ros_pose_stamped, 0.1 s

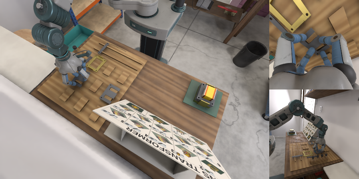R 609 -92 37, 0 0 -100, 99 12 0, 72, tips 0 -46 157, 35 0 157, 0 45 158, -9 0 145. Base. Camera 758 335 617, -37 -21 -91, -51 86 1
pose: {position: {x: 0.6088, y: -0.0916, z: 0.0375}, orientation: {x: 0.663, y: 0.748, z: 0.002, w: 0.001}}
gripper: {position: 0.0719}
thumb: {thumb_x: 0.0000, thumb_y: -0.0457, thumb_z: 0.1572}
index: {index_x: 0.0345, index_y: 0.0000, index_z: 0.1569}
middle: {middle_x: 0.0000, middle_y: 0.0451, middle_z: 0.1578}
ring: {ring_x: -0.0089, ring_y: 0.0000, ring_z: 0.1449}
base: {forward: 0.0000, left: 0.0000, turn_left: 0.000}

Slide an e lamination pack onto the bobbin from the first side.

pose: {position: {x: 0.6088, y: -0.0916, z: 0.0384}, orientation: {x: 0.664, y: 0.748, z: 0.000, w: -0.001}}
gripper: {position: 0.0561}
thumb: {thumb_x: 0.0000, thumb_y: -0.0099, thumb_z: 0.1433}
index: {index_x: -0.0077, index_y: 0.0000, index_z: 0.1313}
middle: {middle_x: 0.0000, middle_y: -0.0049, middle_z: 0.1328}
ring: {ring_x: 0.0021, ring_y: 0.0000, ring_z: 0.1389}
base: {forward: -0.0001, left: 0.0000, turn_left: 0.000}
